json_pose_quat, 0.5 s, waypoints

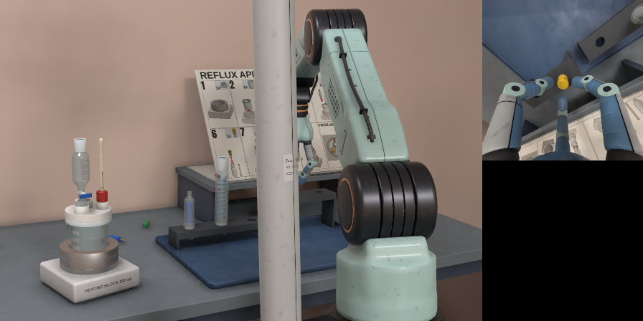R 577 -217 1020, 0 0 -100, 93 38 0, 35, tips 0 -25 147, 22 13 147, -22 12 147. Base. Camera -776 640 1403, 86 -46 -21, -46 -89 3
{"arm": {"position": [0.577, -0.217, 1.020], "rotation": [0.001, 0.557, 0.831, 0.003], "gripper": 0.035, "thumb": [0.000, -0.025, 0.147], "index": [0.022, 0.013, 0.147], "middle": [-0.022, 0.012, 0.147]}, "base": [0.000, 0.000, 0.000]}

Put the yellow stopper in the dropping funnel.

{"arm": {"position": [0.577, -0.217, 1.014], "gripper": 0.030, "thumb": [0.000, -0.023, 0.147], "index": [0.018, 0.011, 0.146], "middle": [-0.018, 0.010, 0.146]}}
